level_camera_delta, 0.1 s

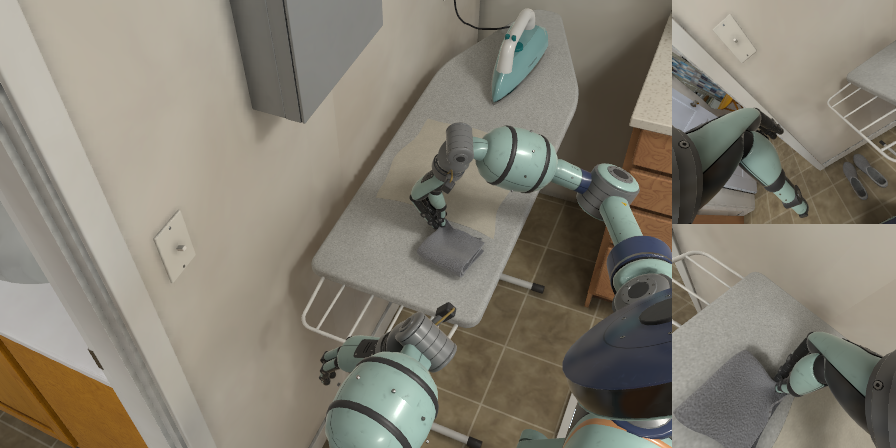R 121 1171 1061, 30 94 -15, -83 34 44, 0, tips 15 41 125, 22 53 126, 2 49 126, -12 47 122. L -36 1036 608, 0 100 0, 89 0 -46, 96, tips 15 12 123, 21 -106 124, 4 -106 125, -13 -107 122. Camera 2097, -6 74 67, 100 8 0

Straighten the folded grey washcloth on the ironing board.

R498501501t504535482i497477489m503490495r500500500
